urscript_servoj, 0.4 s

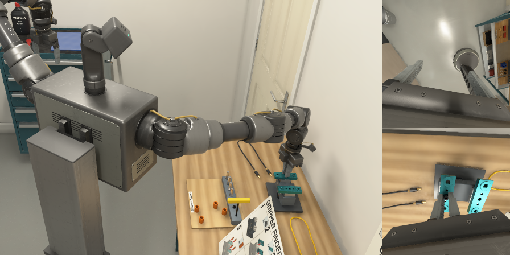R joints 81 39 -103 36 -74 11 130, 597 -536 112, -1 0 -100, -66 -75 0, 12. L joints 1 137 -7 116 -61 39 123, 345 530 446, 0 0 -100, 0 -100 0, 110. Torso joints 924. Base. Camera -740 -729 1201, 74 37 -57, 48 -87 6
servoj([1.4215, 0.6843, -1.8001, 0.6312, -1.2898, 0.1896, 2.2731]) # right
rq_move(228) # right
servoj([0.0127, 2.3908, -0.1193, 2.0260, -1.0567, 0.6768, 2.1538]) # left
rq_move(0) # left
set_torso([0.924])
set_base([0.000, 0.000, 0.0000])

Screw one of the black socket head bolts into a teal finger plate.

servoj([1.3943, 0.6988, -1.6937, 0.6301, -1.3190, 0.1097, 2.5486]) # right
rq_move(254) # right
set_base([0.000, 0.000, -0.0003])
